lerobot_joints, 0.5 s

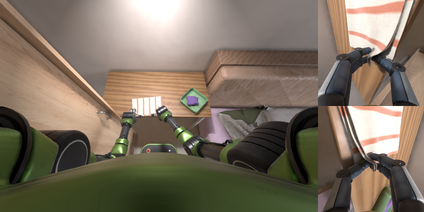R joints -33 3 66 -1 -67 27, 483 -14 804, 66 7 -75, 74 7 67, 0, tips 0 -6 141, 12 7 144, -12 6 144. L joints 0 -10 77 -1 -59 6, 470 233 802, 74 7 -67, -67 -7 -74, 0, tips 0 5 141, 12 -7 144, -12 -7 144. Torso joints 806. Base. Head 0 66. Camera 92 1 1789, 41 0 -91, 0 -100 0
{"right_j1.pos": -32.8, "right_j2.pos": 3.2, "right_j3.pos": 65.7, "right_j4.pos": -0.9, "right_j5.pos": -67.2, "right_j6.pos": 27.5, "right_grip.pos": 0, "right_thumb_x.pos": 0.0, "right_thumb_y.pos": -5.7, "right_thumb_z.pos": 141.4, "right_index_x.pos": 11.5, "right_index_y.pos": 6.8, "right_index_z.pos": 144.4, "right_middle_x.pos": -11.5, "right_middle_y.pos": 6.4, "right_middle_z.pos": 144.2, "left_j1.pos": 0.2, "left_j2.pos": -10.3, "left_j3.pos": 77.4, "left_j4.pos": -0.8, "left_j5.pos": -59.3, "left_j6.pos": 5.7, "left_grip.pos": 0, "left_thumb_x.pos": 0.0, "left_thumb_y.pos": 5.0, "left_thumb_z.pos": 141.3, "left_index_x.pos": 11.5, "left_index_y.pos": -7.4, "left_index_z.pos": 144.3, "left_middle_x.pos": -11.5, "left_middle_y.pos": -7.2, "left_middle_z.pos": 144.3, "t1.pos": 806.2, "forward.pos": 0.0, "left.pos": 0.0, "turn_left.pos": 0.0, "pan.pos": 0.0, "tilt.pos": 66.0}

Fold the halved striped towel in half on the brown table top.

{"right_j1.pos": -32.5, "right_j2.pos": 3.2, "right_j3.pos": 67.8, "right_j4.pos": -0.8, "right_j5.pos": -69.4, "right_j6.pos": 27.2, "right_grip.pos": 17, "right_thumb_x.pos": 0.0, "right_thumb_y.pos": -20.5, "right_thumb_z.pos": 145.5, "right_index_x.pos": 11.5, "right_index_y.pos": 18.1, "right_index_z.pos": 146.7, "right_middle_x.pos": -11.5, "right_middle_y.pos": 19.6, "right_middle_z.pos": 146.6, "left_j1.pos": 0.3, "left_j2.pos": -10.1, "left_j3.pos": 79.6, "left_j4.pos": -0.8, "left_j5.pos": -61.6, "left_j6.pos": 5.6, "left_grip.pos": 18, "left_thumb_x.pos": 0.0, "left_thumb_y.pos": 20.8, "left_thumb_z.pos": 145.3, "left_index_x.pos": 11.5, "left_index_y.pos": -19.7, "left_index_z.pos": 146.7, "left_middle_x.pos": -11.5, "left_middle_y.pos": -19.7, "left_middle_z.pos": 146.6, "t1.pos": 806.2, "forward.pos": -0.2, "left.pos": 0.0, "turn_left.pos": 0.0, "pan.pos": 0.1, "tilt.pos": 65.9}
